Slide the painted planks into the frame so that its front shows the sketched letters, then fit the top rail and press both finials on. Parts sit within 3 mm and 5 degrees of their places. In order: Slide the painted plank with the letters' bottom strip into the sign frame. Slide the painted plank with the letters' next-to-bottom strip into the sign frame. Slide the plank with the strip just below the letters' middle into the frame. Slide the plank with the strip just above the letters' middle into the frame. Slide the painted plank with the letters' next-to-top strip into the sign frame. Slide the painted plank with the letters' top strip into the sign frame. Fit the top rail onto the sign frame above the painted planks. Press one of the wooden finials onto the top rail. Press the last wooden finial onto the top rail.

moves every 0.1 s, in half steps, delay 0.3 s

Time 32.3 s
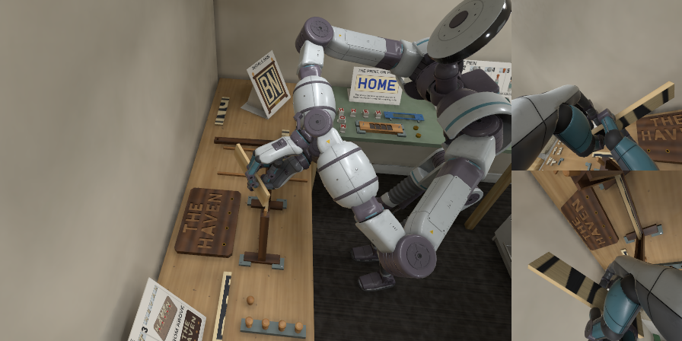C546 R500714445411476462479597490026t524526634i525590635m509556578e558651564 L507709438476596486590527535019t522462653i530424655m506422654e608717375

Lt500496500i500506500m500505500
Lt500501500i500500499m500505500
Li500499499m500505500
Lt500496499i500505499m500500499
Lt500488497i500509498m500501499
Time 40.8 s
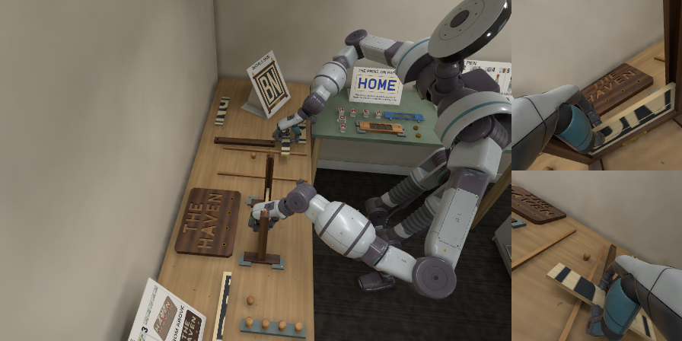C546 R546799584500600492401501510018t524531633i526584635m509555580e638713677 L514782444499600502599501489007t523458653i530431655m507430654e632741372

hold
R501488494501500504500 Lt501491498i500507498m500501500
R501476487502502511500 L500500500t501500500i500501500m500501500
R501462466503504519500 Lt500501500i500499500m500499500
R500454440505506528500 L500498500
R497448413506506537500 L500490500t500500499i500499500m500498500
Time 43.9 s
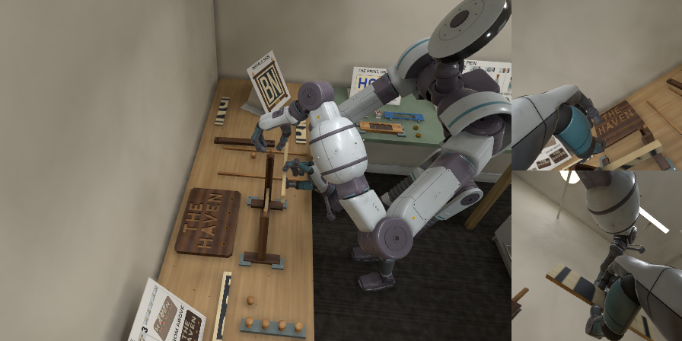C546 R523719456401498512502400501019t525530633i525584635m509556578e584758565 L517700469500600500600500490031t521468654i530417655m505417655e594711387

R482496505501498502500t500518493i504479490
hold
hold
hold
hold
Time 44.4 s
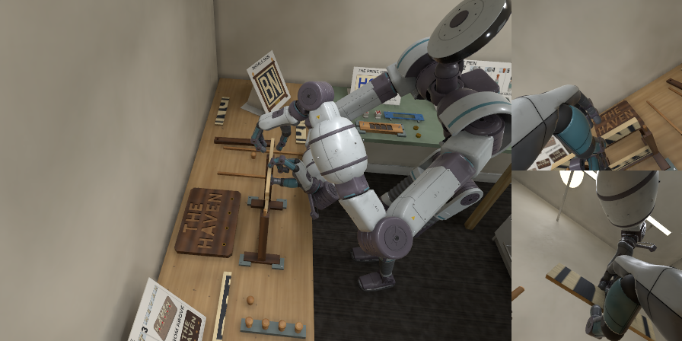C546 R514715456401494511506400500019t524531633i526584635m509556578e580754565 L517700469500600500600500490031t521468654i530417655m505417655e594711387

L500512500500502500500
L503524501t500496500i500503500m500502500
L503542501498502501500t500493500i500506500m500506500
L503552501498502501500i500506500
L500548500t500494500i500506500m500506500
L500532500t500494500i500506500m500506500
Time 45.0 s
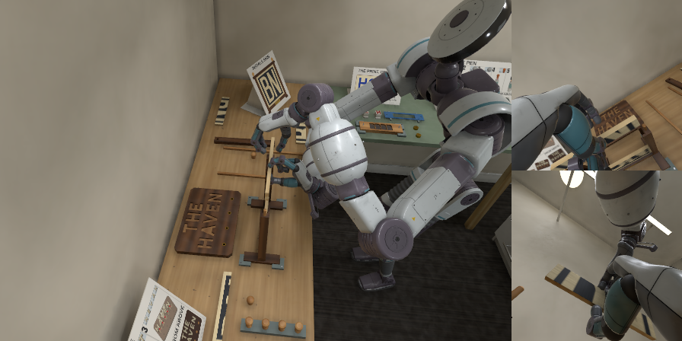C546 R514715456401494511506400500019t524531633i526584635m509556578e580754566 L517704469500600500599500489027t521466654i530419655m505418655e595713386

L500516500t500494500i500506500m500506500
Lt500494500i500507500m500506500
Lt500498499i500502499m500501499
Lt501492497i499505498m500502498
Lt501485495i499508497m501504498
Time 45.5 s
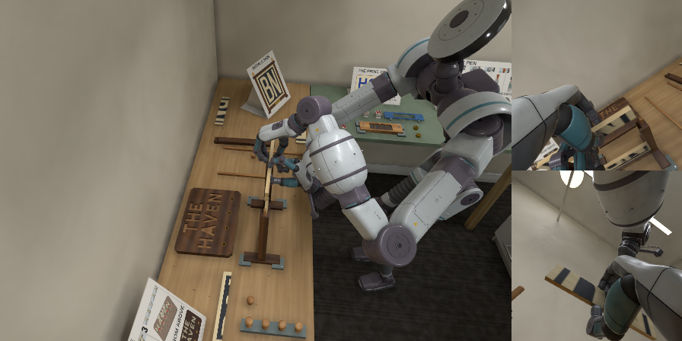C546 R514715456401494511506400500019t524531633i526584635m509556578e580754566 L517713469500600499599500488010t521457654i530428655m505427655e598718385

Lt502482494i499511496m501506498
hold
Li500512496
Rt501513496i502484494
R502500499t501505499i501494498
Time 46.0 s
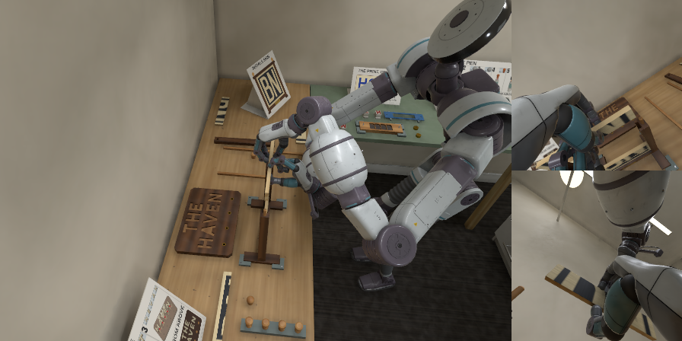C546 R514715456401494511506400500019t524531633i526584635m509556578e580754565 L517713469500600499599500488007t522456653i530429655m506428655e598718385

Rt500499500i501500500
Ri501500500
R503500501t500500499
R513500498t500500499i500499499
R528502495t500498499i499501499
R555508492498504494500t500493501i499506499m500499502
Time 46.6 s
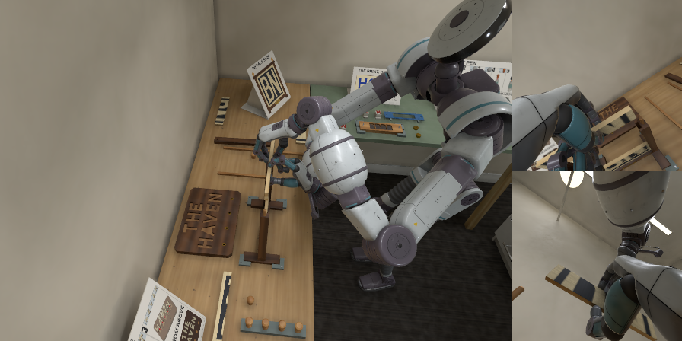C546 R514715456401494511506400500021t524529634i526586636m509556578e581754566 L517713469500600499599500488007t522456653i530429655m506428655e598718385

R577518492497510488500t499491506i498510503m500499507e530534473 L500502500
R590540497494516477500t496490512i497510509m500500507e545548460 L502510499e506500494
R590562509493524468500t498493511i498504508m500500507e564560455 L502522499
R581576530493528464500t497498505i498503506m500500507e572566464 L499540498
R564580548493528461500t500501500m500499506e571560481 L499552498
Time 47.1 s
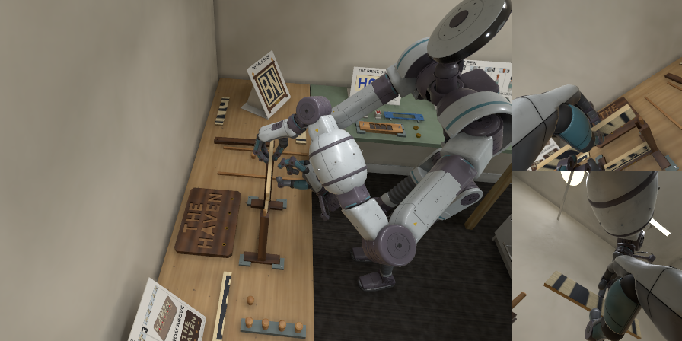C546 R527718455401501515499400501033t523521637i524594638m509555583e587761561 L517713470500600499599500488007t522456653i530429655m506429655e599718384

R546582568495526457500t501501500m500500504e564554502 L497548499
R532576582497524456500m500500502e558546521 L497530499
R519570596498520458500t501499500e551540540 L500516500
R509564603499516460500e552538552
R502558607499512460500e587554550
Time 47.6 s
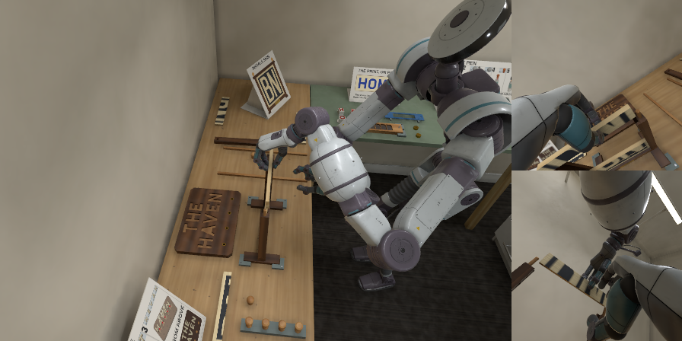C546 R545740468413536535466407510039t522518645i522599646m509554592e605777559 L517724469500600499599500488007t522456653i530429655m506428655e602723383

R499554607499510462500e627568535
R497550610499508467500e624558537
R493548615500504468500e581532559
R488546619499502469500e545512581
R487544620496500469500e549508576
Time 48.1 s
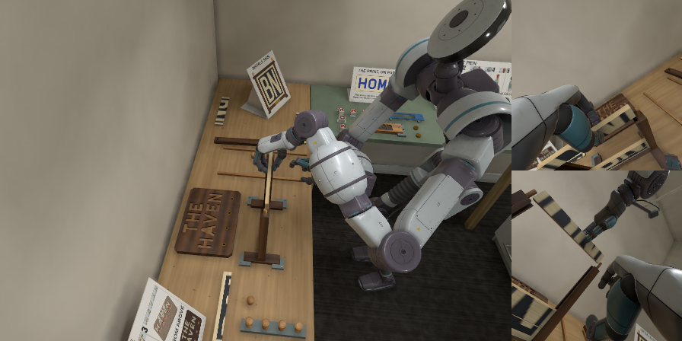C546 R548757495436564543436425517040t522517645i522599646m509554592e629790571 L517725469500600499599500488007t522456653i530429655m506428655e603723383

R487542620494498470500e568512565
R491540619494496473500e561506572
R494538620492496474500e546494590
R495538622490494475500e538484600
R497538620489492476500e543478604
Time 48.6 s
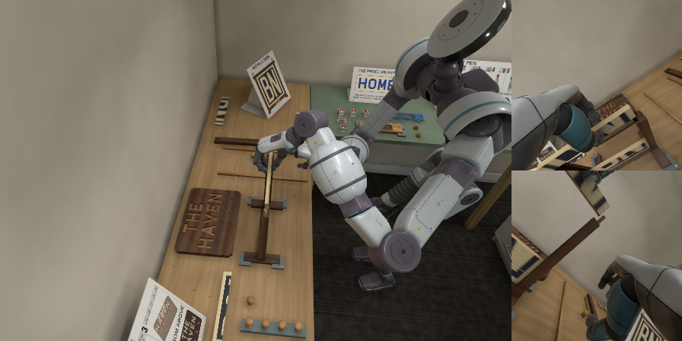C546 R546770527457581540417447518040t522517645i522599646m509554592e644793591 L517725469500600499599500488007t522456653i530429655m506428655e603723383

R502540621489492476500e550472606
R507536621487494480500e555464607
R512536622485494481500
R518536620483492482500
R523536620484492484500 Lt500483494
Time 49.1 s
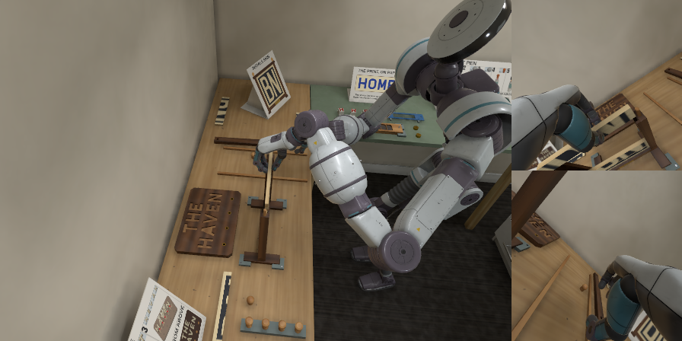C546 R546781559475592530406469516040t522517645i522599646m509554592e657787619 L517725469500600499599500488007t522456653i530429655m506428655e603723383

R530536620483494485500e584432603
R536534618484494487500e590422598
R542530616485494488500
R548526615486496490500
R550522613487498492500
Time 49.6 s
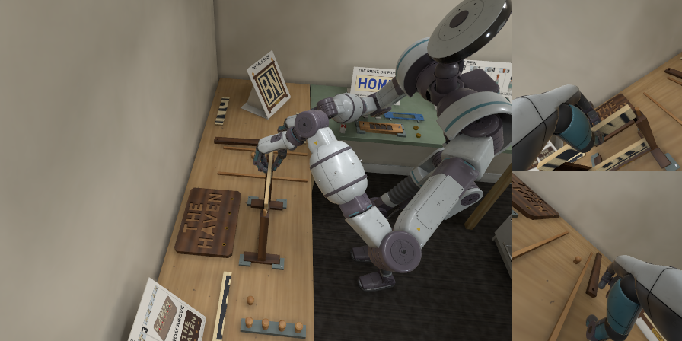C546 R554793593490599513401488512040t522517645i522599646m509554592e678770646 L517725469500600499599500488007t521456653i530429655m506428655e603723383

R551518611488498493500
R547514601493498493500
R542510587496500493500
R530504562497500495500
R517502539
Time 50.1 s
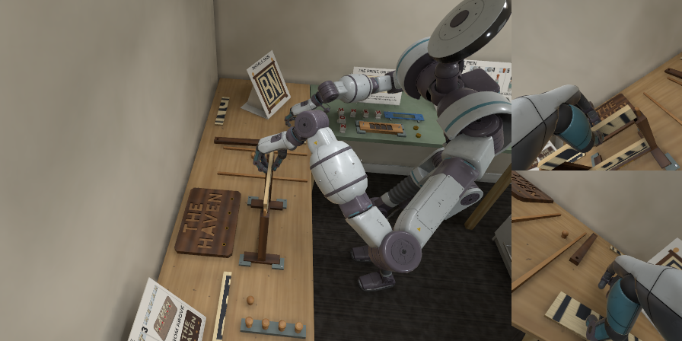C546 R566798620496600502401496510040t522517645i522599646m509554592e702749662 L517725469500600499599500488007t521455653i530429655m506428655e603723383

R508500519
hold
Lt501484495i499512495m500506497
hold
hold
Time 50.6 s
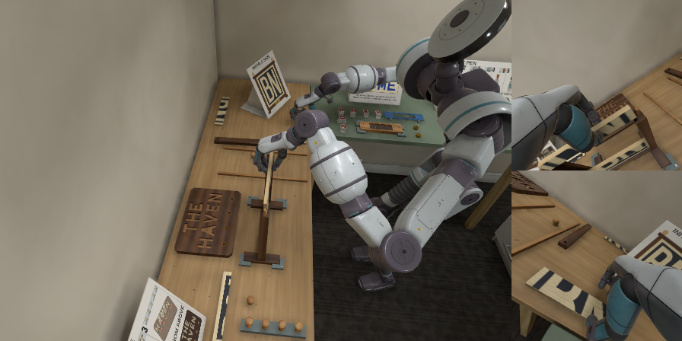C546 R572799632499600500400499509040t522517645i522599646m509554592e708743663 L517725469500600499599500488007t521455653i530429655m506428655e603723383

R499514498501500497500 L500502500499498503500
R499528498 L498506501497498507500
R501540497 L498510501496498508500
R501544497 L501510502495498511500
R501536497 L501518502
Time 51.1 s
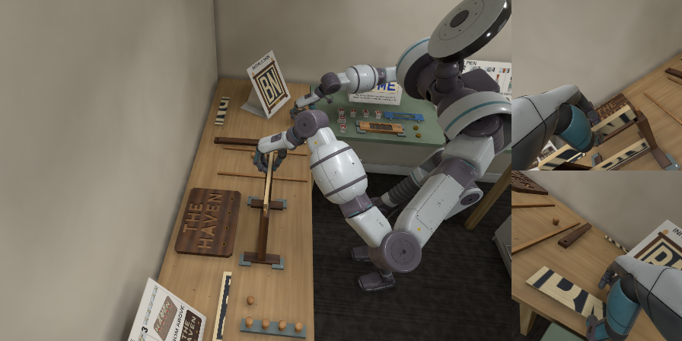C546 R572801632500600500400500510040t522517645i522599646m509554592e707744663 L517725469498600499599501489007t521456653i530429655m506428655e603723382

R500524500t500502497i500498497 L500528500
R500516500t502505491i502495491 L499540498
R500518500t502509489i502492490 L497552499
R498520501t502510492i501497497 L498574501
R500516500t500501501i500500501 L500590500
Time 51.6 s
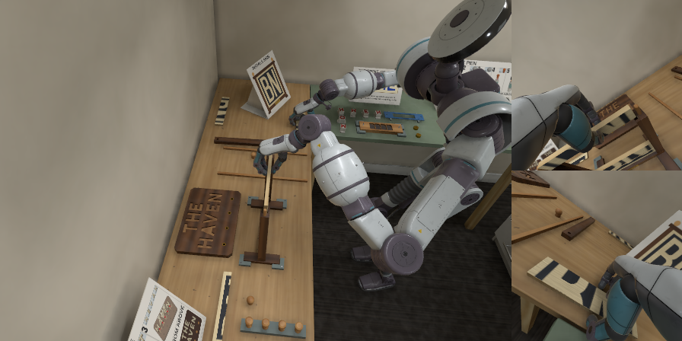C546 R572809631501600500400501510038t522518643i523597644m509554592e708747661 L517730469493600496599507490007t521456653i530429655m506428655e606727382

R503512501t499505502i500493500m500500498 L500602500e534536494
Rt500514500i502485497m500499496 L497602499e533534495
Rt501520497i504478494 L498598501e529534497
Ri503479494m500500496 L499586503
Rt501521494i503480492m500500496 L498562501
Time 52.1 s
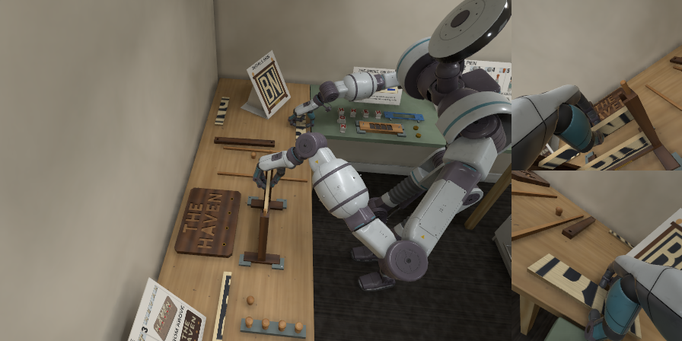C546 R571811631500600500400500510029t524524636i524593637m509554590e708748660 L517755469493600496599506490007t521456653i530429655m506428655e614736381

Rm500500496 L498542501
R501504502m500500496 L498526501
R501490502 L498520501
R501470502t502520495m500500496
R500452500
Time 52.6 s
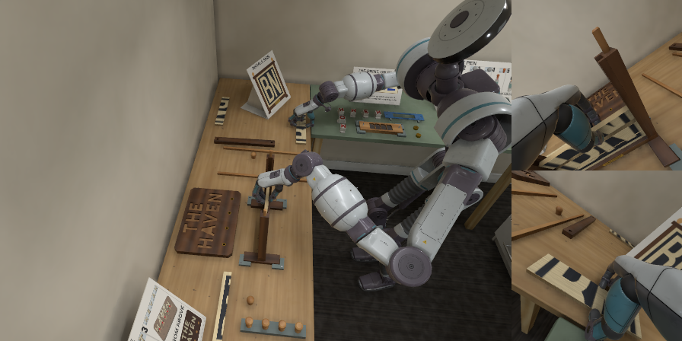C546 R572811631500600500400500510028t524524636i524592636m509554585e708748660 L517770469493600496599506490007t521456653i530429655m506428655e619742381

R499454498 L500502500
R497468499t502521494m500501498
R499486498
R500496500
hold
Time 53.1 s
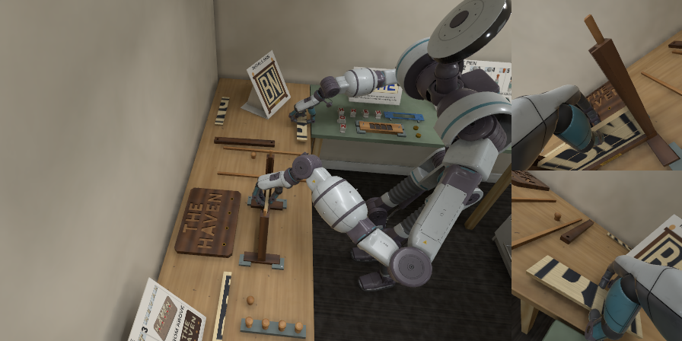C546 R572803632500600500400500510028t524524636i524592636m509554580e708745663 L517772469493600496599507490007t521456653i530429654m506428654e619742381

hold
hold
R499486498499500503500 L498500501t501492498i500506498m500503499
R496472491501500509500 Lt500499500i500501500m500501500
R488460465503498515500 L500500500t500501500i500499500m500499500
R481454436505496518500 L500498500
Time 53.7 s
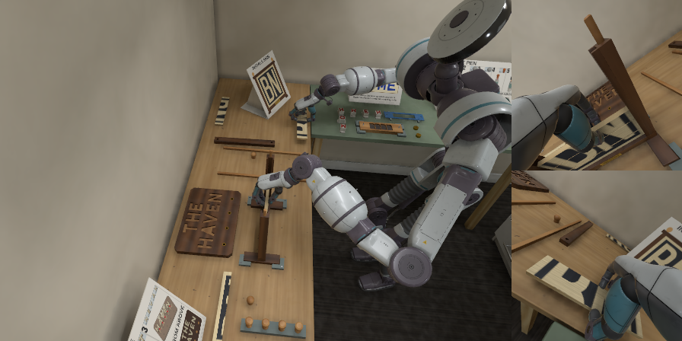C546 R571800631500600500400500510029t524524636i524592636m509555579e708745663 L517772469493600496599507490007t521456653i530429655m506428654e619742381

R467456409506496520500 L500488500t500500499i500499500m500499500
R461464391506498520500 L499474498t500501500i500499500m500498500
R457470382508498519500 L499448496502502499500t500504500i500495500m500495500
R457474379508498519500 L499422491504504499500t500508500i500491500m500492500e487464487
R459476378505496518500 L498400482507506500500t501508500i500491500m500492500e487452477
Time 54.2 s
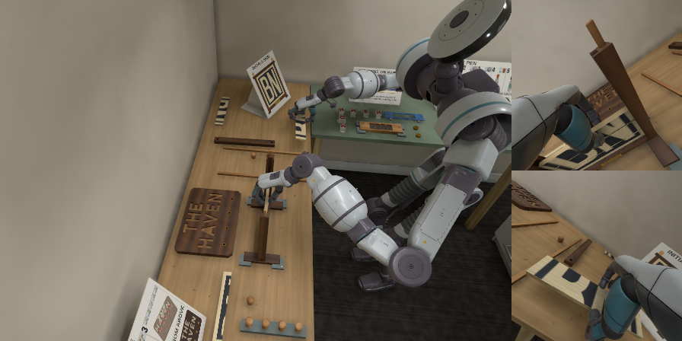C546 R564790613483599505402483507029t524524636i524592636m509555579e703756656 L517769469493600496599507490012t521459653i530427655m506426655e619742381

R463478378505496518500 L497388473507508500500e489448473
R466478378505498518500 L498384468506506498500e489448476
R466474378505498518500 L499380467508504497500e485446481
R468472377505498518500 L500382468504502495500e479446487
R471468378506498520500 L500382471501500494500e471444496
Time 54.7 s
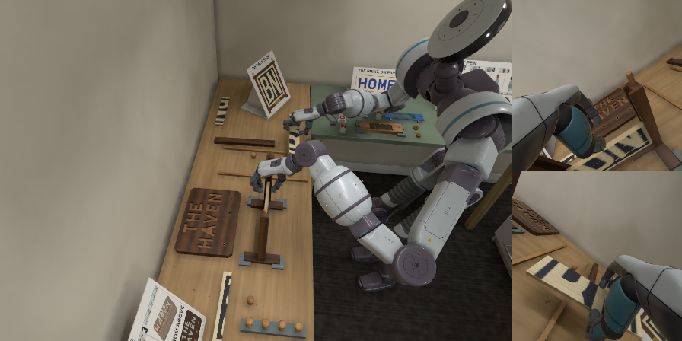C546 R552782578465593511406465503029t524524636i524592636m509555579e686777636 L516740463493600502599507485030t522467653i530417655m506417655e615730376

R474464380505500521500 L498380475498496494500e461438502
R479462379505500521500 L498384475496494493500
R483454381504498524500e463534399 L499394477496494493500
R487446384503498527500e468524406 L498412479497494495500
R493442386502498528500e475520409 L498440487
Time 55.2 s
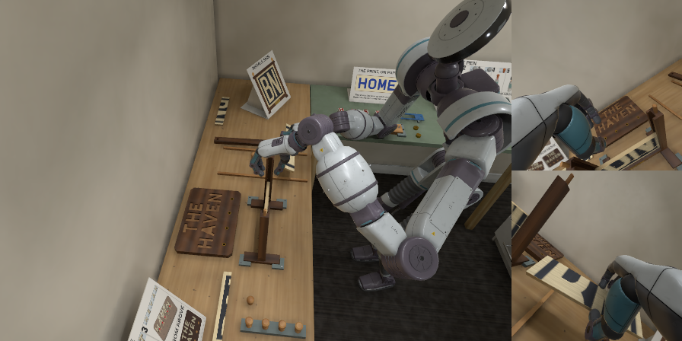C546 R545773549451586515413450501029t524524636i524592636m509555579e672793607 L516712457497600502599503487030t522467653i530417655m506417655e607714375

R497438391500498529500e458510434 L500462493
R501432393500498532500e442502460 L499484496
R501426398500498532500e419492480
R502422402499498534500e397482494 L498502501499500498500
R500420406497496536500e405482484 L500500500
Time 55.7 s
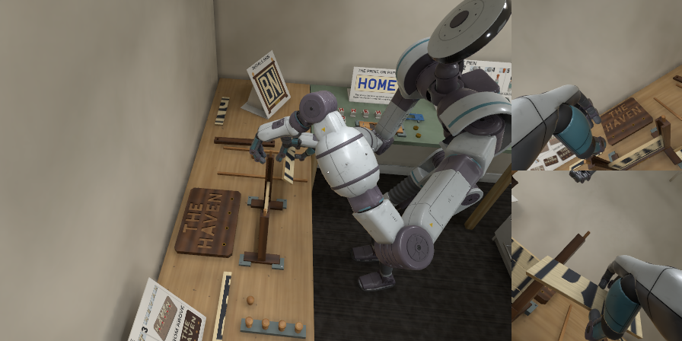C546 R542756519430570517429429500029t524524636i524591636m509555579e661797586 L516697453500600500599500489030t522467653i530417655m506417655e602706376

R493422408496496537500e430488460
R488422407494496538500e443490444
R476424407495494539500e439486445
R462432408498494540500e429480449
R442440411498494540500e418470454
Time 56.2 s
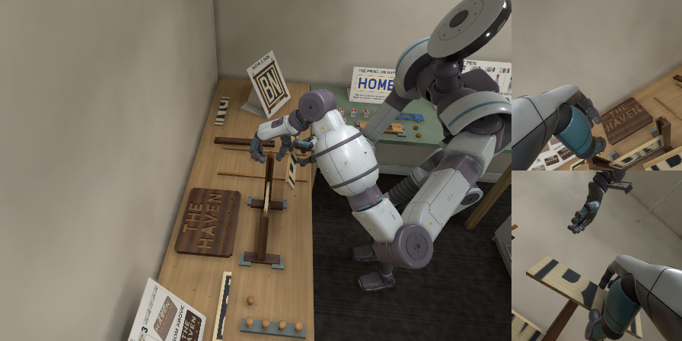C546 R540733493411543514456410501029t524524636i524591636m509555579e640794577 L516697453500600500599500489030t522467653i530417655m506417655e602706376

R428448418497494536500e413462460
R423462432498494530500e417460469
R425472447501496526500e427462477
R443482466500496517500e447470485
R462490482499496510500i503481494m500501500
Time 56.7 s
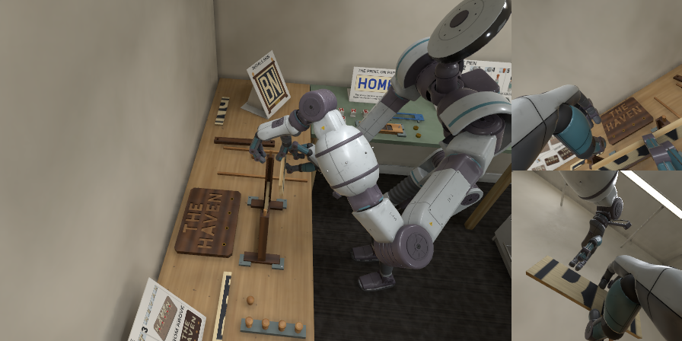C546 R523716468401509510491400501029t524524636i524591636m509555579e619786564 L516697453500600500599500489030t522467653i530417655m506417655e602706376

R482498495
hold
hold
hold
hold
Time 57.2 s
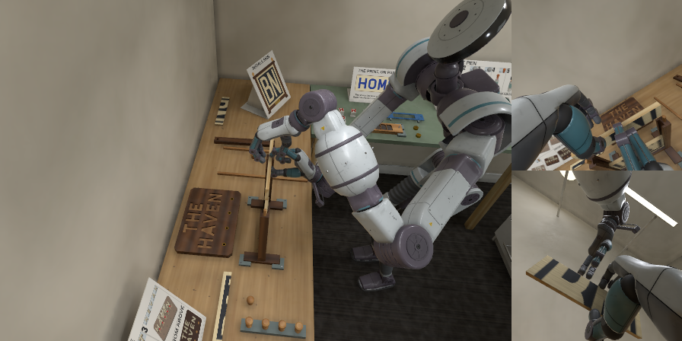C546 R516714464400502508498400501029t524524636i524591636m509556579e611781561 L516697453500600500599500489030t522467653i530417655m506417655e602706376

L501512502
L499526503498500501500t500497500i500502500m500502500
L499542503t500494500i500506500m500505500
L498552501499500503500t500494500m500505500
L500548500t500495500i500506500m500506500
L500534500t500495500i500506500m500506500
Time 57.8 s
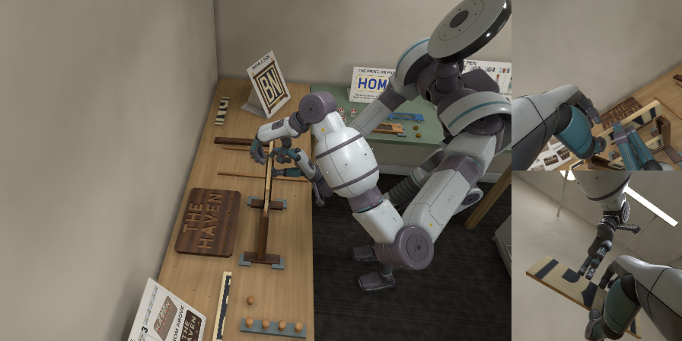C546 R516714465400502508498400501029t524524636i524591636m509556579e611781562 L516700453500600499599500489028t522466653i530418655m506418655e603708376

R500498500 L500516500t500495500i500506500m500506500
Lt500495500i500506500m500506500
Lt499495500i500502500m500506500
Lt500497499i500504499m500501499
Lt500490497i500507497m500502498
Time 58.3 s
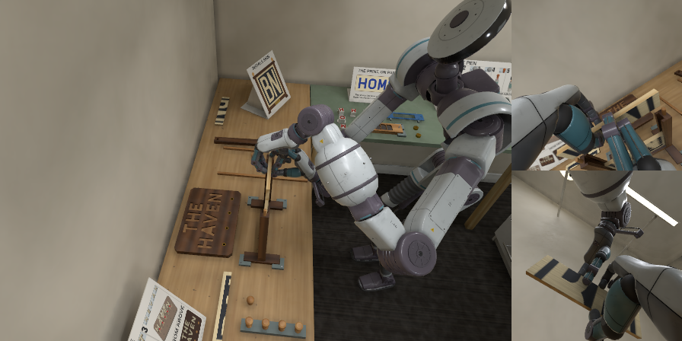C546 R516714464400502508498400501029t524524636i524591636m509556579e611781561 L515709453499600499599501489010t522458654i530428655m506428655e606712375

Lt501484494i500511496m500504497
R500500500500502500500 Lt501483494i499512495m501505497
hold
Rt502516495i502486496
Rt501506499i501495499 Lm500505498
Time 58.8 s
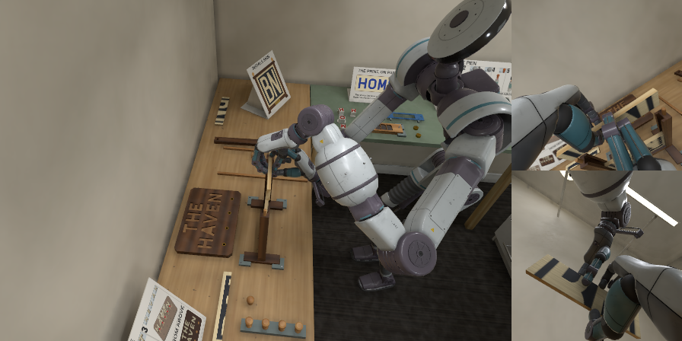C546 R516714464400502508498400501029t524524636i524591636m509556579e611781561 L515709453499600499599501489007t522456653i530429655m505429654e606712375

Rt500500501i500500501
Rt499499502i500500502
R503500501t499501500i500499500
R513500498t499501501i500499501
R526500499t499499504i499501504
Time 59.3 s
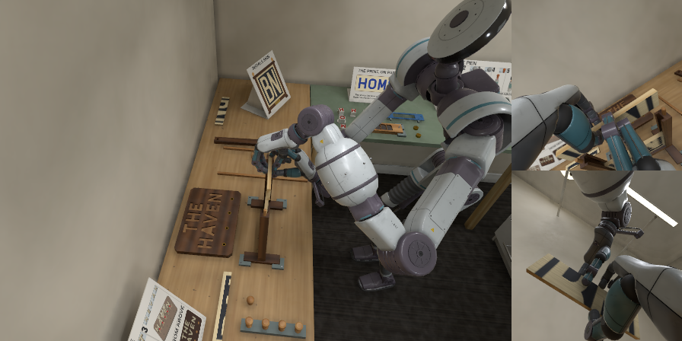C546 R516714464400502509498400501031t524523637i524593637m509556579e611781561 L515709454499600499599501489007t522456653i529429655m506429654e606712375

R542498501500500493500t498499505i499502506
R548500511502502484500t499498502i499503504m500499506 L501500502
R542504537502506477500t499498501m500498509 L500510500
R528508566501508473500i499502500m500498509e546524518 L500526500
R508516594501508473500t501498500m500500507e538520542 L497546499499500498500
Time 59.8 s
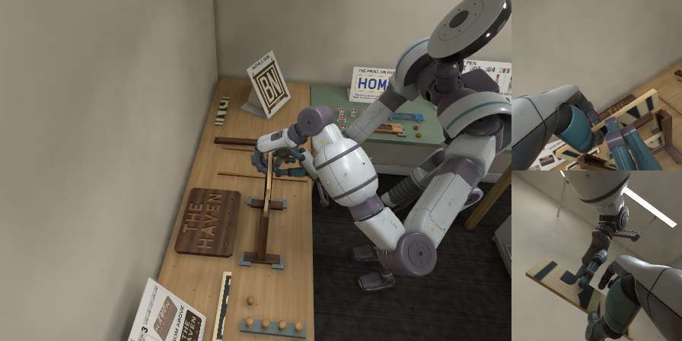C546 R523714465401506509494400501034t522521642i523595643m509556579e617784560 L515709453499600499599501489007t522456653i529429655m506429654e606712375

R494522613502508474500t501499500i500501500m500501505e533516560 L496556501
R484528619502508477500e526512574 L496550501
R480528617502506482500m500500502e493492601 L500534500502500499500
R476532615502506482500e498488600 L500516500
R472534616502506482500e519496581
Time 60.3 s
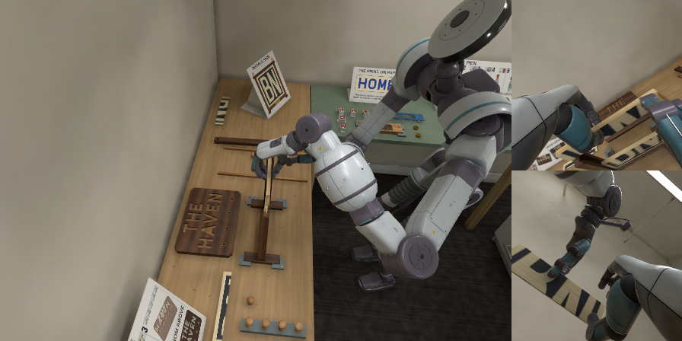C546 R527719487405529515471404500036t523519642i523597643m509554591e627789573 L515720453500600499599500489007t522456653i529429655m506429654e610717374

R470538612502506482500e529498575
R468540611503506483500e522490579
R468540611502506482500e519484581
R466544610502506482500e519480581
R465546608502506482500e518478580
